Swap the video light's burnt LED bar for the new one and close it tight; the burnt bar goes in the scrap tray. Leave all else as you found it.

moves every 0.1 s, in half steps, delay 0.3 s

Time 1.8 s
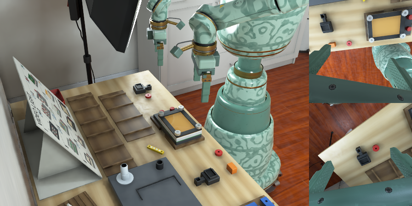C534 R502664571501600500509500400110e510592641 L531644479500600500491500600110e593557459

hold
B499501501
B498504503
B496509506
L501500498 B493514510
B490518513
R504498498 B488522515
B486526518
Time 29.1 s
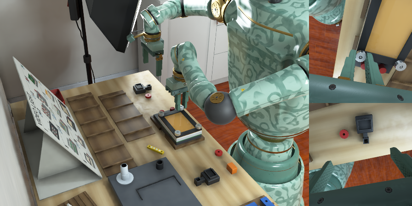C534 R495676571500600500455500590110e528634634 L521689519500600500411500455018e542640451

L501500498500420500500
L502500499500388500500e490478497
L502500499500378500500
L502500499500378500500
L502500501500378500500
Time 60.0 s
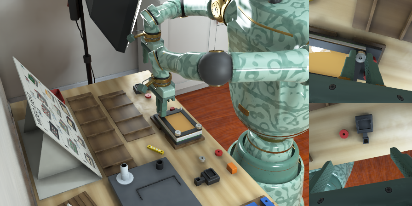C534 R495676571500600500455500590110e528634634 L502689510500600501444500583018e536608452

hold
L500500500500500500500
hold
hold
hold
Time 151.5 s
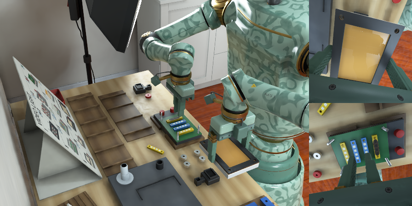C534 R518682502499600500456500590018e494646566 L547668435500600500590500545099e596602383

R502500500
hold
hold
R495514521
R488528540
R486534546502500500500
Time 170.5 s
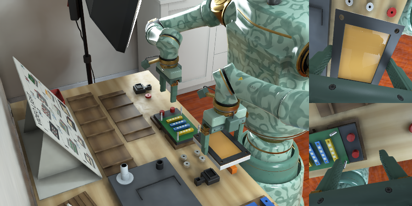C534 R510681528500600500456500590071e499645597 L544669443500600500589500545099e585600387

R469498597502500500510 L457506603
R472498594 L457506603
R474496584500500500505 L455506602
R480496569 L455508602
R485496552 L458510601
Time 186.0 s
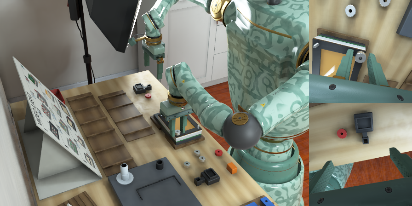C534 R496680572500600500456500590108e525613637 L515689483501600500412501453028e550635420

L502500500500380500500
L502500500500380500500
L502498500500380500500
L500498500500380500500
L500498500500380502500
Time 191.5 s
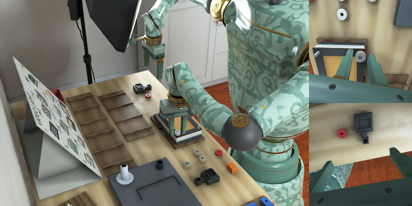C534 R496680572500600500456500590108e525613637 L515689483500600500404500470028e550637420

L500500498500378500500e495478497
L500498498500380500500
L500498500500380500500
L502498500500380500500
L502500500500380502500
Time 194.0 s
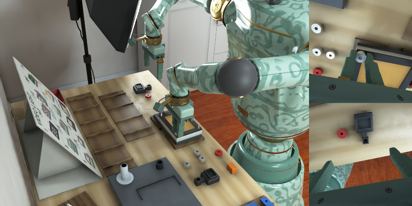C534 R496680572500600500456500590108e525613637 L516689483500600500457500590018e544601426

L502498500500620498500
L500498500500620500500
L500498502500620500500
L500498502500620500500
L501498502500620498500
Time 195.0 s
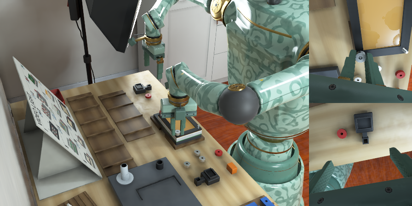C534 R496680572500600500456500590108e525613637 L515689483500600500600500499018e546616420

L500496500500620498500
L501498502500620498500e507536498
L502498500500620500500
L502498500500620500500
L500496500500620500500
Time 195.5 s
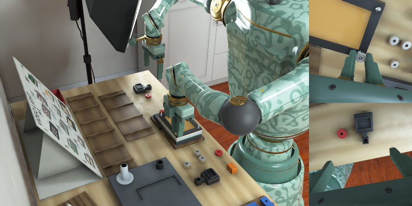C534 R496680572500600500456500590108e525613637 L515689483501600500542499409018e547623419

L502498500500620500500
L500498500500620500500
L500498500500620498500
L500496500500612500500
L500496500500572500500
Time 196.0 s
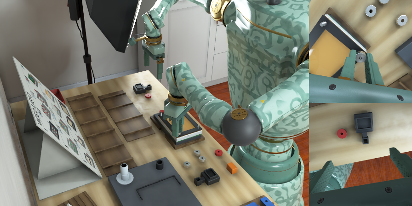C534 R496680572500600500456500590108e525613637 L516689483500600500437500422018e549632419

hold
hold
hold
L500498500500500500514
L500498500500500500510
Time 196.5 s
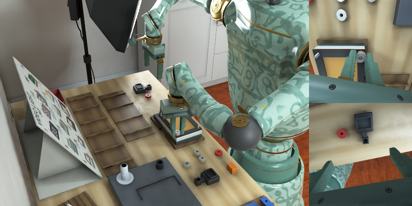C534 R496680572500600500456500590108e525613637 L515689483501600500403500477018e550637420

L502498500
hold
L502500500500474500500
L502500500500430500500e499492498
L500498500500398502500
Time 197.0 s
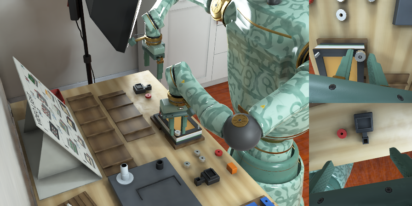C534 R496680572500600500456500590108e525613637 L515689483501600500403500477028e550636420

L500498500500388502500
L502500500500386500500
L502500500500386500500
L500498500500386500500
L502498500500386500500
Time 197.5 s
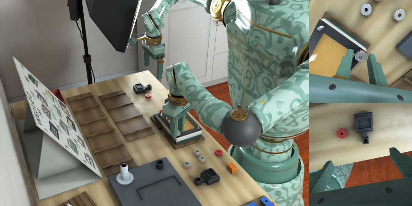C534 R496680572500600500456500590108e525613637 L515689483500600500437500423028e549633420

L502500499500386502500
L500500498500386502500
L500498500500388500500
L502498500500388500500
L502498500500386500500e496478501
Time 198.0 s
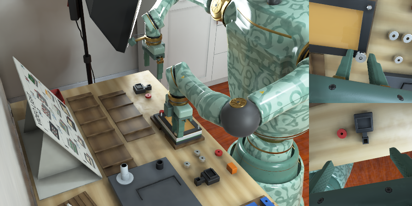C534 R496680572500600500456500590108e525613637 L515689483500600500547500412028e547625419

L502498500500386500500
L500500500500386500500
L500500500500386500500
L502498500500386500500
L502498500500386500500
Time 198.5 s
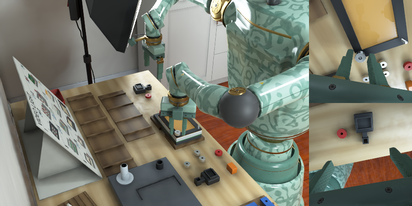C534 R496680571500600500456500590108e525613637 L515689483500600500600500497028e546618420

L502498500500386500500
L500498498500388500500
L500500498500388502500
L502500500500386500500
L502498500500386500500
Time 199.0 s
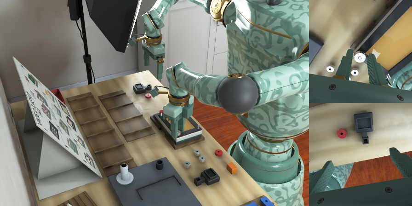C534 R496680572500600500456500590108e525613637 L515689483500600500552500586028e545610422

L500498500500386500500
L500498498500386500500
L502500500500386500500
L502500500500412500500
L500498500500458500500
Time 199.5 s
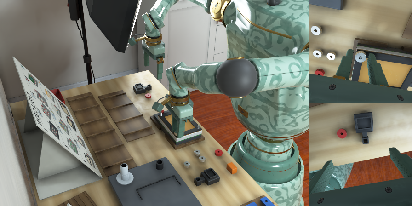C534 R496680572500600500456499590108e525613637 L515689483500600500451500587028e544601426

hold
L502500500500500500500
L502500500
hold
L500498498500500500482
hold
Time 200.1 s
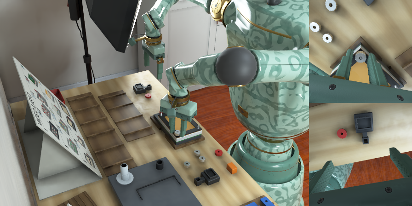C534 R496680571500600500456500590108e525613637 L515689483500600500415500552028e543596429

hold
hold
L502498500500526500500
L502498500500572500500
L500498500500604500500
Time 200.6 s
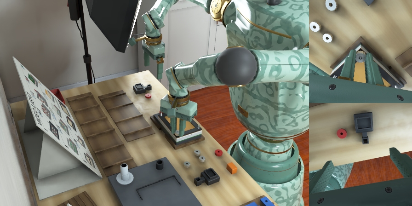C534 R496680572500600500456500590108e525613637 L515689483500600500415500552018e543596429

L500498500500612500500
L500498500500614500500
L502498500500614500500
L502498500500614498500
L502498500500614498500
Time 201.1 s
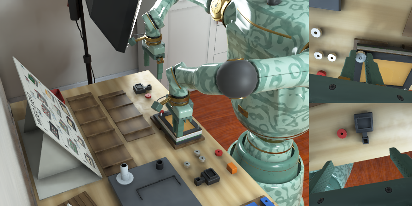C534 R496680572500600500456500590108e525613637 L515689483500600500474500597018e544601425

L500498502500616500500
L500498502500616500500
L502498500500614500500
L502496500500614500500
L502496500500614498500
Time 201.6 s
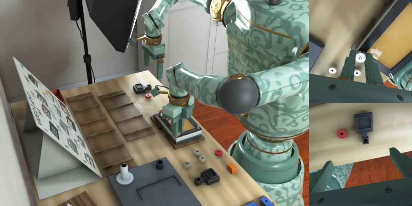C534 R496680571500600500456500590108e525613637 L515689483500600500565500576018e545610422

L500498500500614498500
L500498500500606500500
L502498500500590500500e507530496
L501498502500580500500
L501498502500576500500
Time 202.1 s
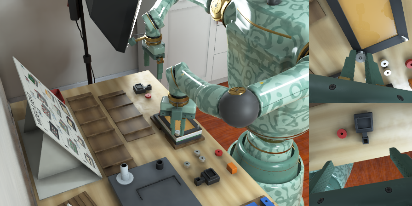C534 R496680572500600500456500590108e525613637 L515689483500600500596500471018e546618420

L502498500500576500500
L500496500500574500500
L500496500500574500500
L502496500500576500500
L502496500500576500500
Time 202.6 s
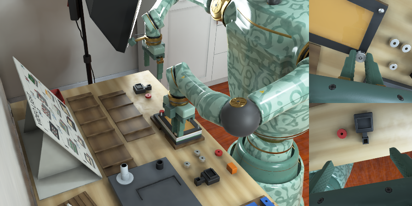C534 R496680572500600500456500590108e525613637 L515689483500600500551500414018e547624419

L502498500500576500500
L500498500500564500500
L500498500500546500500
L502496500500532500500
L502498500500492500500
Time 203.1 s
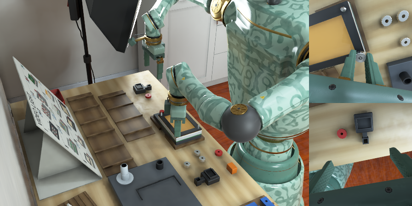C534 R496680572500600500456500590108e525613637 L515689483500600500491500400018e548629419

hold
L500498500
hold
hold
L500498500500498500516
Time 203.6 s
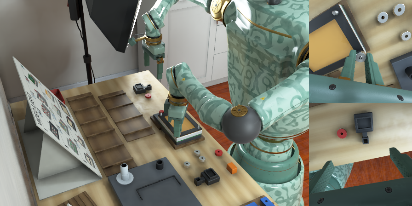C534 R496680572500600500456500590108e525613637 L516690483500600500477500403018e549630419

hold
hold
hold
L502492499500488500500
L505468497500452502500
L510454494500416502500
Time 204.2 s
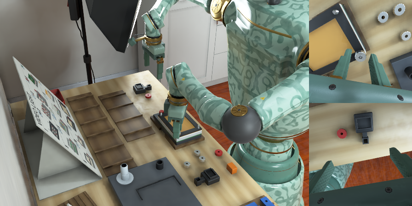C534 R496680572500600500456500590108e525613637 L515689483500600500478500403034e549629419

L520462487500398500500
L530480479500390498500
L540494471500388498500
L543504468500388500500
L540510471500388500500
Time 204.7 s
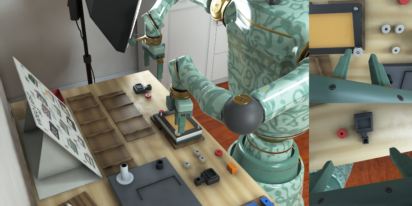C534 R496680572500600500456500590108e525613637 L517683482499600500520500402034e548620417

L535516476500388500500
L530532479500390498500e512498486
L527544482500394498500e509510490
L518546488500410500500e505518495
L507538496500436500500
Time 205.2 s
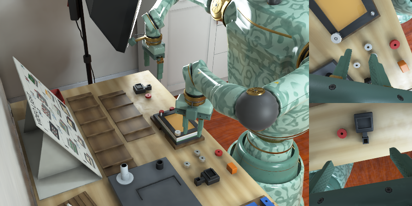C534 R496680572500600500456500590108e525613637 L528684474499600500597501478034e553611409

L504522501500468500500
L502506500500490500500
hold
hold
L500516500
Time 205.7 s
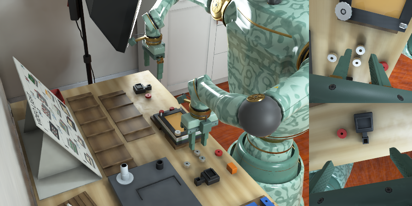C534 R496680572500600500456500590108e525613637 L531694472500600500589500545034e554615408

L500534500
L502536500
L502526500
L502514500
hold
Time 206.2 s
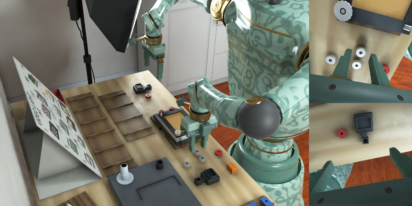C534 R496680572500600500456500590108e525613637 L531697472500600500589500546034e554617408

L500500500
L500500500500500500476
hold
hold
hold
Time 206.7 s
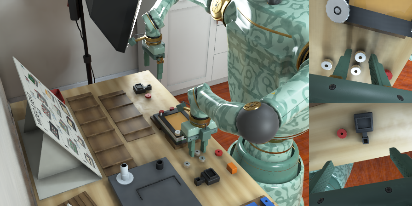C534 R496680572500600500456500590108e525613637 L532701472500600500589500545034e554620409

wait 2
L502474500500482500500
L502448500500462500500
L500424502500446500500
L498412508500436500500
L494420530500424500500
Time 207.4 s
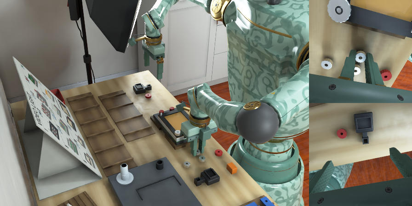C534 R496680571500600500456500590108e525613637 L532699472500600500587500550018e554619408

L488438555500416500500
L483464576500412500500
L482486588500412500500
L480498596500416500500
L479502600502420500500
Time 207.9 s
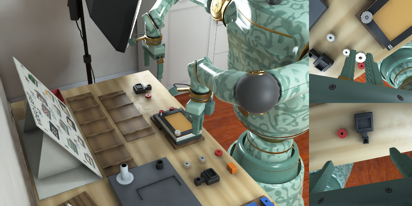C534 R496680571500600500456499590108e525614637 L530680478500600500541500591018e551600414

L479502600501422502500
L480502596501426502500
L481502584501436502500
L485502568501448502500
L490500547502464500500
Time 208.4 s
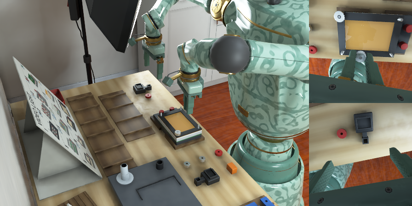C534 R496680572500600501456499590108e525614637 L524678503501600499465501594018e540592441

L494500530502478500500
L497500514501490502500
hold
hold
hold
